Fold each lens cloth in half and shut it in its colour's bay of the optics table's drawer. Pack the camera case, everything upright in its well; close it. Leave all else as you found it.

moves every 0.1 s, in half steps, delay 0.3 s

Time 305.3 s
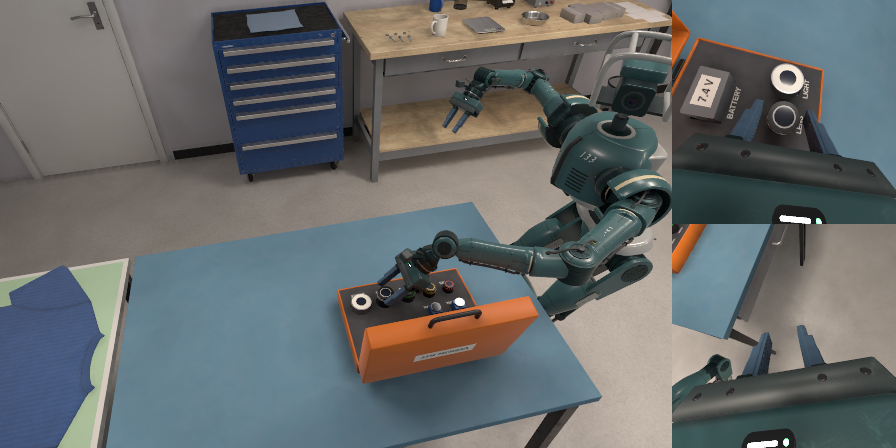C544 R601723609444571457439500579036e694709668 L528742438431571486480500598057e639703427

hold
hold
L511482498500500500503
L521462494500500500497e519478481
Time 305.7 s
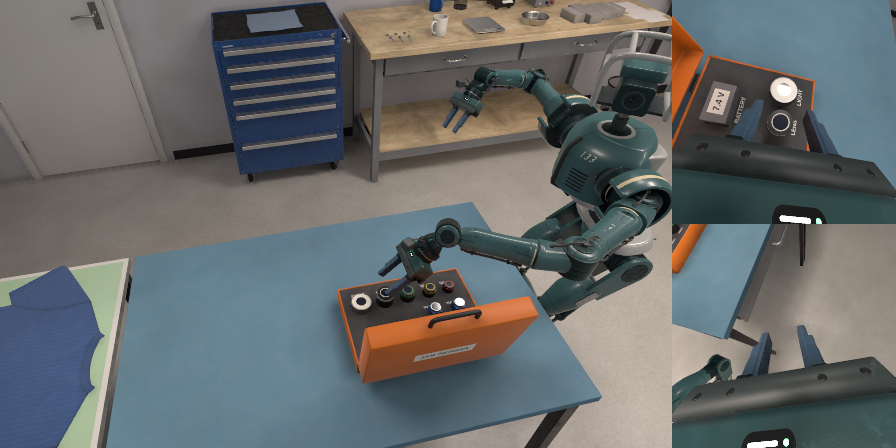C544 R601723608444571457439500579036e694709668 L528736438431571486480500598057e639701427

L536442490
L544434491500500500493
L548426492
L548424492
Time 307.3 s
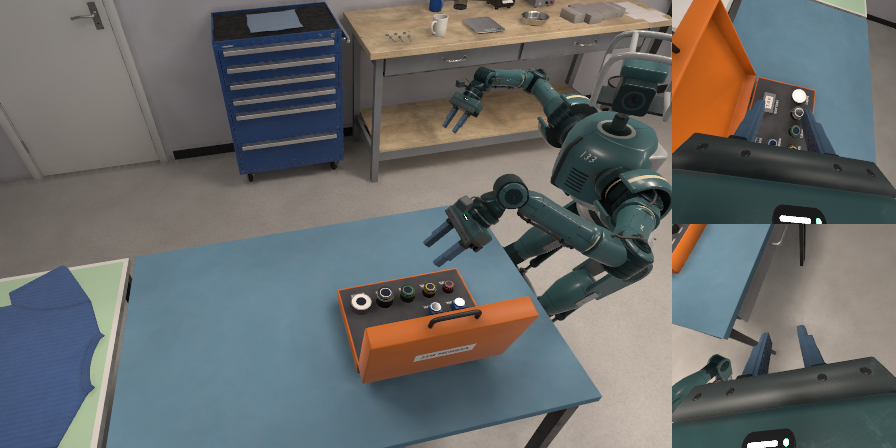C544 R601723609444571457439500579036e694708668 L551692424431571486480500598052e655686415

hold
hold
L512470478
L524440455500500500497
L528434444500500500507
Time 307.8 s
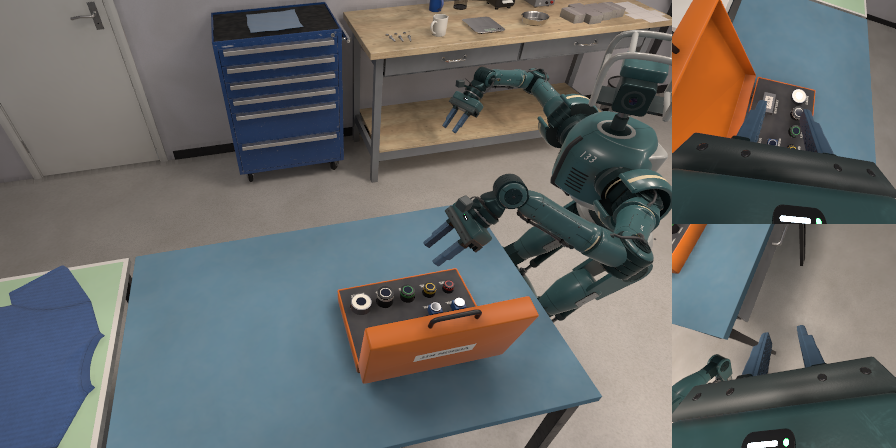C544 R601723609444571457439500579036e694708668 L551692424431571486480500598048e655686415

L524450441e514478498
L522468433496500501500e517484493
L523480423492500501497
L525498415492498501507
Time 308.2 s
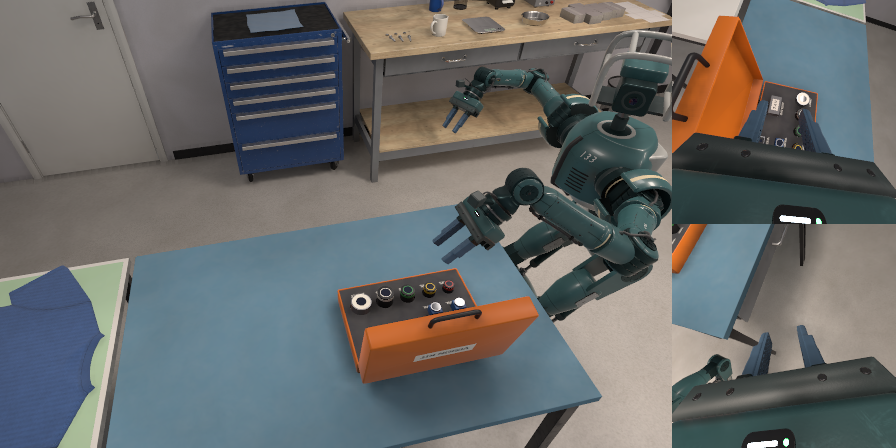C544 R601723609444571457439500579036e694708668 L556681415431571486480499598045e658681415

L525508413492498501500
L525514411489500502500
L522512419489500502500
L513508437494500501500
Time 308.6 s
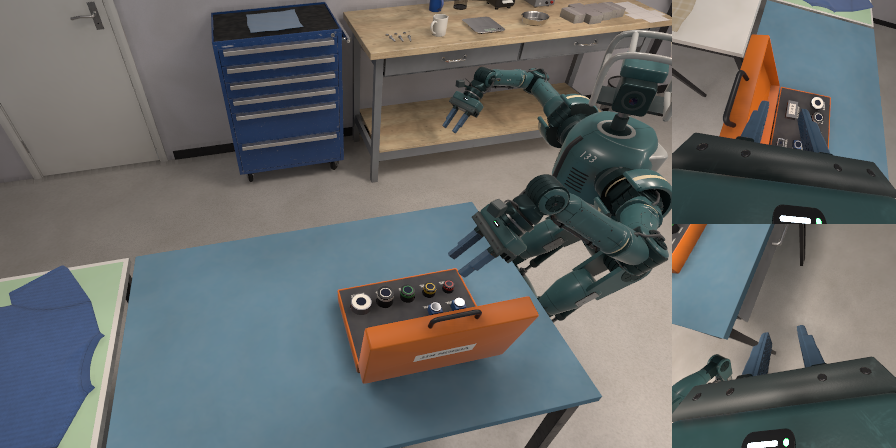C544 R601723609444571457439500579036e694708668 L561678398431570483479504598042e662682412

L504504462496500499500
L501502484498500500503
hold
L500500498500500500496
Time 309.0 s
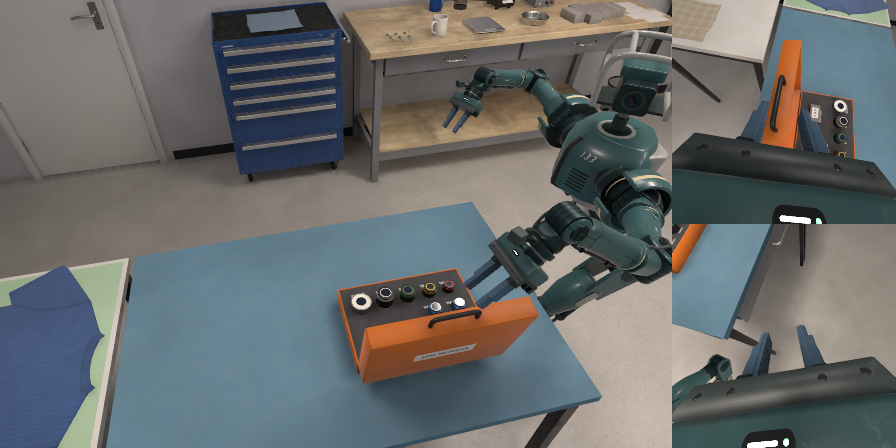C544 R601723608444571457439500579036e694708668 L565680383430569479480509597042e664683410

hold
hold
hold
hold
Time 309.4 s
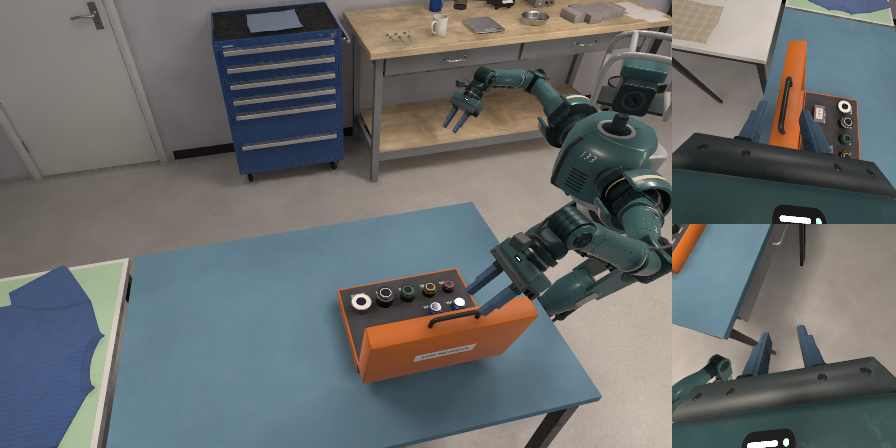C544 R601723609444571457439500579036e694708668 L565681381430569479480510597041e664683410

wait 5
L496508499500500500496
L490518498500500500492
L485526495500500500494
L481532495500500500493
L481534495
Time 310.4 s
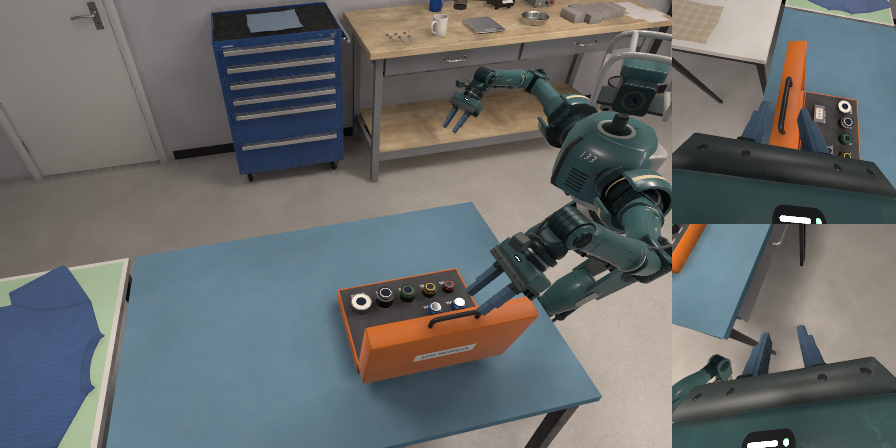C544 R601723609444571457439500579036e694708668 L564681381430568479480510597033e664684410

L481534495
L485524495
L490516498
hold
